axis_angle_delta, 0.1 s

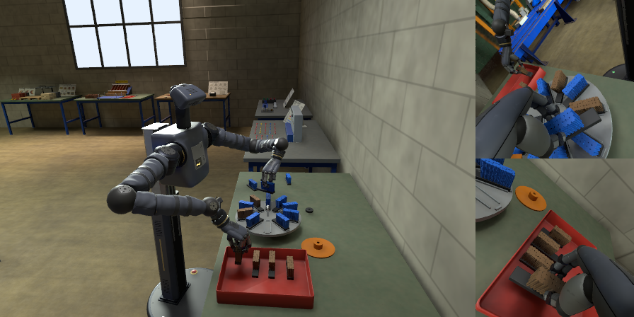R 426 -319 909, 0 0 -100, 98 21 0, 17, tips 14 30 124, 24 62 125, 6 62 125, -10 43 56, -22 41 51. L 435 144 991, 0 0 -100, 34 94 0, 17, tips 15 -31 124, 24 -62 125, 5 -63 125, -10 -43 56, -22 -41 51. Base. Camera 761 -1270 1645, -31 89 -33, 95 32 -3

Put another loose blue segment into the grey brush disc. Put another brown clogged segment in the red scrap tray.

right position: -0.2 -0.1 -2.3; gripper: 0.2; thumb: 0.3 3.0 -1.2; index: -0.3 -1.5 -0.6; middle: -0.1 -1.5 -0.7; ring: 0.0 0.0 0.0; little: 0.1 0.0 0.1
left position: 1.1 -5.6 -0.1; rotation: -0.02 0.00 -1.00 15.0; gripper: 0.2; thumb: 0.4 -3.3 -1.4; index: -0.3 1.7 -0.7; middle: 0.0 1.6 -0.8; ring: 0.0 0.0 0.0; little: 0.0 0.0 0.0
base: 0.0 0.0 0.0
